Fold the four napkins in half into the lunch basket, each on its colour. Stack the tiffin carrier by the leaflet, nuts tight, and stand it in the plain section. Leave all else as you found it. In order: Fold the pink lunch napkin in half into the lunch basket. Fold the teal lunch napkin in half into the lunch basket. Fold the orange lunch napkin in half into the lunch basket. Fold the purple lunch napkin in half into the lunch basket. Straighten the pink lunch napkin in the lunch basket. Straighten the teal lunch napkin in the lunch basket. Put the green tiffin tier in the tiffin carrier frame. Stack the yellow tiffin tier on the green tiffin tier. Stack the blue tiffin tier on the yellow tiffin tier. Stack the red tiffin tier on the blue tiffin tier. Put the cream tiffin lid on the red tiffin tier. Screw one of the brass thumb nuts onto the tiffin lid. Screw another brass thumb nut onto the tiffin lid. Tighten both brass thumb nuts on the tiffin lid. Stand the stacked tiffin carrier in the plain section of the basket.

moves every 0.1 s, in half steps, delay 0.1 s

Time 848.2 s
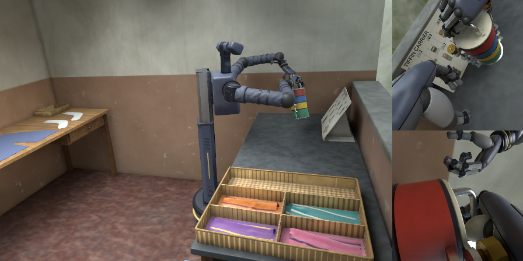C520 R680633802594533513500463593000t515560618i524547624m505540620r490543557l478541552e621627695 L664637844499600500444500583046t515484624i523423626m506423625r490460566l478461559e588600910

Rt504514490i495489494m499496497
Rt503509493i495490495m499496499l500500499
R495494496r499500499e503474500
R495510496t502501499i496493496m500501501
R495516496t502492506i498498499m500507505
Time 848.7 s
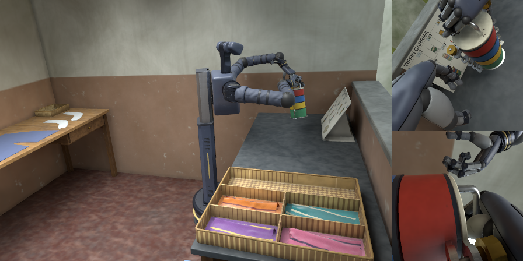C520 R679633803594533513500463593000t516574608i522540621m505531614r490543557l478541552e621627695 L664637844500600500444500583046t515484624i523423626m506423625r490460566l478461559e588600910

R494516501t502490507i499500500m499509506l501500501
R493516502t504501499i497494497m498503502r500500501
R493514502t504509493i496489494m499497498r500501500l501500500
R493514500
R493516500t503506496
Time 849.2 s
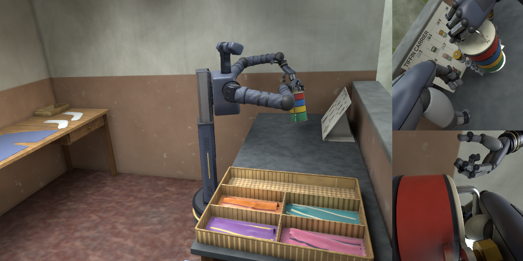C520 R680640803594533512500463593000t516571610i523542622m505536616r490542557l478541552e620632695 L664637844500600500444500583046t515484624i523423626m506423625r490460566l478461559e588600910

R495514496t504501499i497492496m499501501r500500499
R494514498t504496503i499497499m499505504
R493512502t504494504i500500501m499508505
R493512502i500499500r500500501l501500501
R492506501t505502499i498495497m498503502
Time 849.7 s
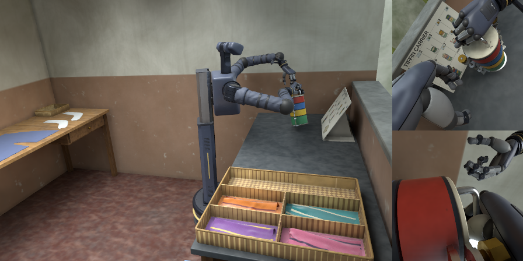C520 R680646803594533513500463593000t513571610i520538620m507533615r491543556l478541551e619637695 L664637844499600500444500583046t515484624i523423626m506423625r490460566l478461559e588601910

Rt504497502i499499499m499502502
hold
Rt505504497i498496497m499498499
R496490499t505508495i497493496m499496498r499500499l500500499
Rt505510493i496490495m499496498
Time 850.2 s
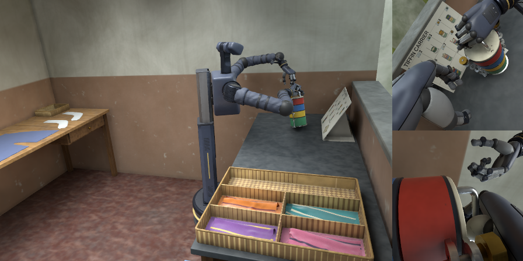C520 R679648803594533513500463593000t515568612i522542622m505537617r490543557l478541552e619639695 L664637844499600500444500583046t515484624i523423626m506423625r490460566l478461559e588601910

Rt503505497i497492496m499499500
Rt502492506i499500500m500507505
Rt502487508i501503501m501510506r500500501l501500501
Ri501502501
Rt504499500i499497498m500502501
